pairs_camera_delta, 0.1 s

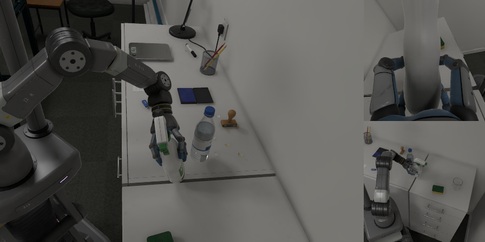R -32 106 765, 19 95 -26, -65 32 69, 70, tips 0 -42 123, 36 0 123, 0 41 123, -48 0 123. Camera 723, 12 -74 -66

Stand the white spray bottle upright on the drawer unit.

position x=+18 y=+14 z=-16 rotation rx=-5.5 ry=-6.7 rz=-2.5 grip=-15 thumb thumb_x=+0 thumb_y=+31 thumb_z=-12 index index_x=-44 index_y=-4 index_z=-24 middle middle_x=+4 middle_y=-42 middle_z=-18 ring ring_x=+45 ring_y=-5 ring_z=-16
